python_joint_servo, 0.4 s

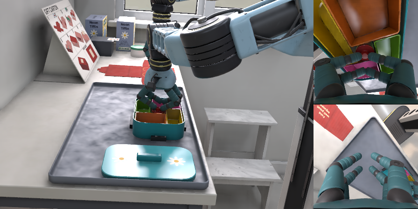R joints 62 74 -72 126 78 -87 -84, 379 -274 125, 0 0 -100, -70 71 0, 19, tips 18 -16 130, 19 19 131, -19 15 131, -19 -16 131. L joints 66 16 -91 96 -109 76 60, 379 -47 42, -6 -16 -99, 94 -34 0, 10, tips 19 11 109, 19 -14 109, -19 -7 108, -19 6 108. Torso joints 781. Base. Camera 447 908 422, -6 -93 -36, -100 4 6
right.servo_j([1.083, 1.289, -1.262, 2.198, 1.367, -1.513, -1.459])
right.gripper.move(0.019)
right.move_thumb(0.018, -0.016, 0.130)
right.move_index(0.019, 0.019, 0.131)
right.move_middle(-0.019, 0.015, 0.131)
right.move_ring(-0.019, -0.016, 0.131)
left.servo_j([1.147, 0.277, -1.584, 1.670, -1.907, 1.334, 1.051])
left.gripper.move(0.010)
left.move_thumb(0.019, 0.011, 0.109)
left.move_index(0.019, -0.014, 0.109)
left.move_middle(-0.019, -0.007, 0.108)
left.move_ring(-0.019, 0.006, 0.108)
torso.move(0.781)
base.move(0.000, 0.000, 0.000)

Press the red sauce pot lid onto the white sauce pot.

left.servo_j([1.152, 0.279, -1.579, 1.680, -1.901, 1.341, 1.056])
left.gripper.move(0.006)
left.move_thumb(0.019, 0.010, 0.108)
left.move_index(0.019, -0.012, 0.107)
left.move_middle(-0.019, -0.005, 0.108)
left.move_ring(-0.019, 0.005, 0.108)
